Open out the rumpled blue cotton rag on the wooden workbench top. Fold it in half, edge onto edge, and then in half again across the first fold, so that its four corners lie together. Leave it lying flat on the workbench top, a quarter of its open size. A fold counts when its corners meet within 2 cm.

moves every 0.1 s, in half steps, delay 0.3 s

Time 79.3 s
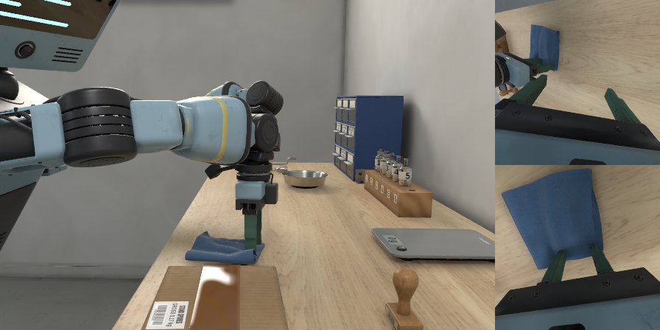C509 R499568454500600496519504598053e446508402 L501545499491587451516550585110e441515563

R497512488498500501508
R498512486
R497512488496500502508
R499512487
R497512488496502502507
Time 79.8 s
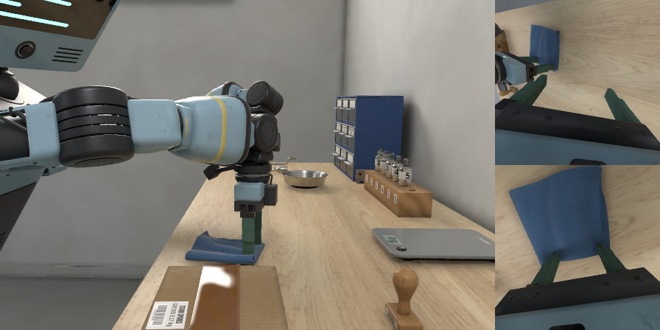C509 R499568452500600497519502598071e446507399 L501545499491587451516550585110e441515563

R496510486
R498506490496500502500
R498496492
R499482494496500502504 L500500500
R496460495501500502500e494474496
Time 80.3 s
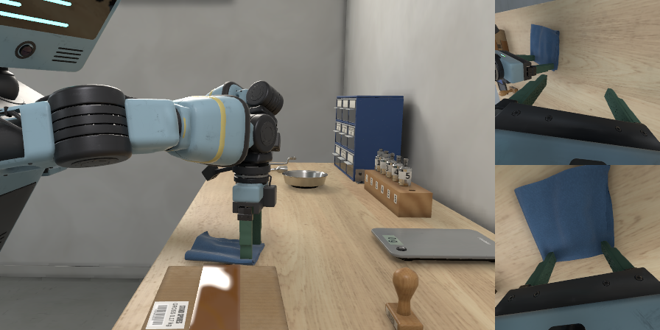C509 R498568450500600498519502598086e445507396 L501545499491587451516550585110e441515563

R490444498508500498514e494468481
R481436498518500496500e487464453
R473440499525500497506e484472437
R473450499524500495500e485482439
R480464500518500496500
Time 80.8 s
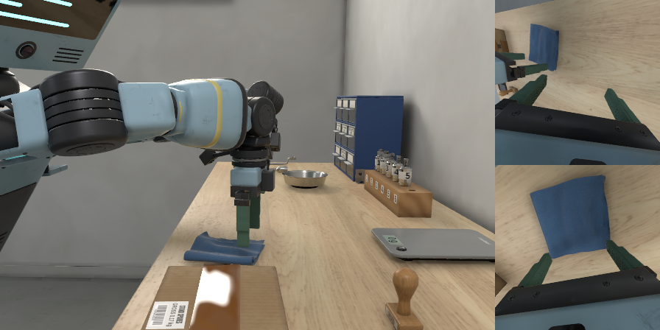C509 R497559449500600501519499598104e444503393 L501545499491587451516550585110e441515563

R489482501511500499500
hold
hold
hold
R496496491
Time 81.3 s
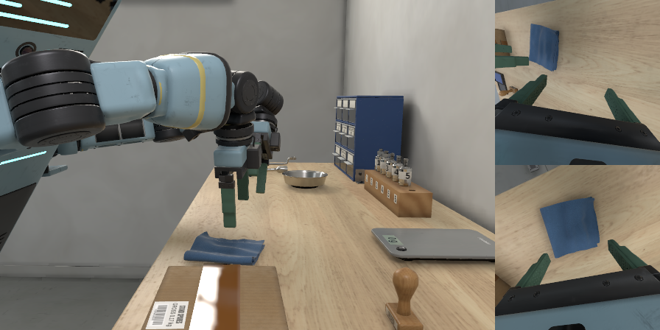C509 R492549449503598517519482597110e441498381 L501545499491587451516550585110e441515563

R491488480
R486480465502500499500
R478472453504500498500
R473466442504500500500
R473462436
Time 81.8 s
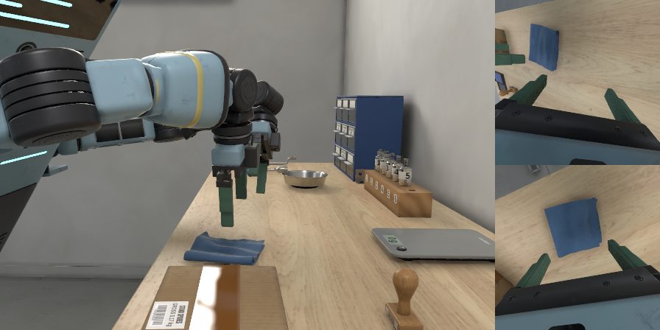C509 R491547446503598517519482597110e440498378 L501545499491587451516550585110e441515563

R472462434503500501500
R470462435504500500500
R472466438504500500500e462488445
R478470446
R484476461502498499500
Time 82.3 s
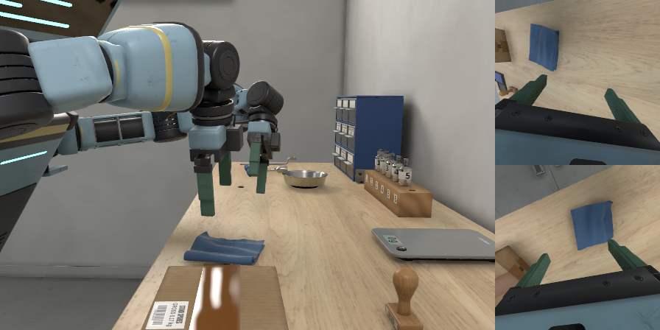C509 R484539432504598521519479596110e433495362 L501545499491587451516550585110e441515563

R488486475
R494494487
hold
hold
hold
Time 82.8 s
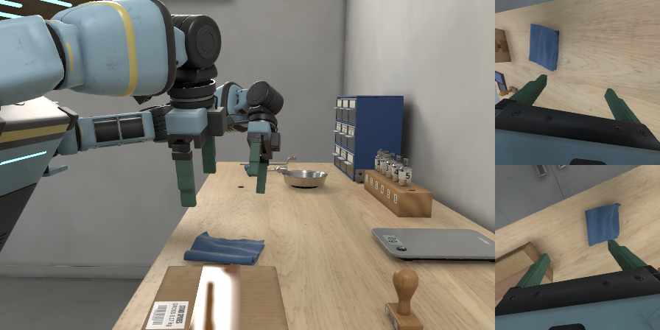C509 R478532419504597524518476595110e424494351 L501545499491587451516550585110e441515563

hold
hold
hold
hold
hold
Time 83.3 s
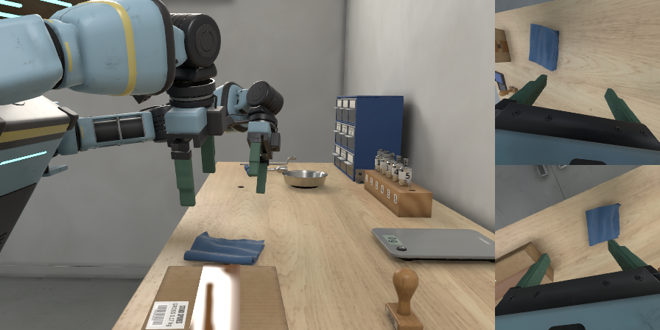C509 R478531419504597523518476596110e424494351 L501545499491587451516550585110e441515563

hold
hold
hold
hold
hold
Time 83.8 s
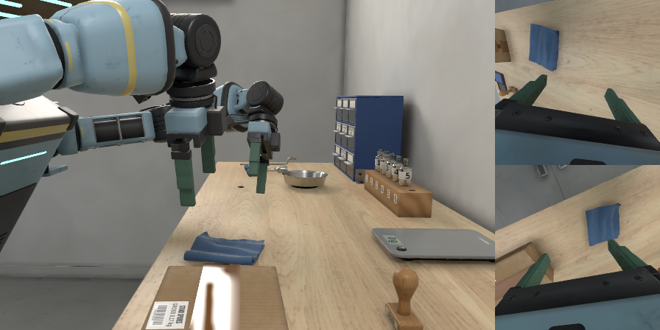C509 R478531419504597523518476596110e424494351 L501545499491587451516550585110e441515563

done
